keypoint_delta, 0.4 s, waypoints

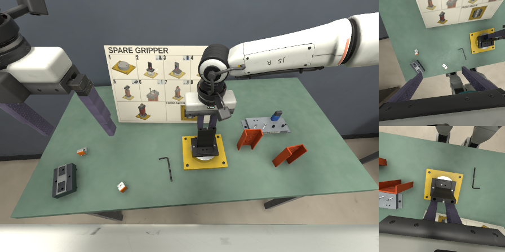R 53 448 296, 0 100 1, -100 0 -7, 23. L -237 276 191, 0 100 0, 100 0 0, 128. Base. Head 0 54. Camera 1355, 0 81 58, 100 0 0

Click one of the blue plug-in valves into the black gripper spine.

R500503498477501500523501504 L500500500 B500500500 E500499
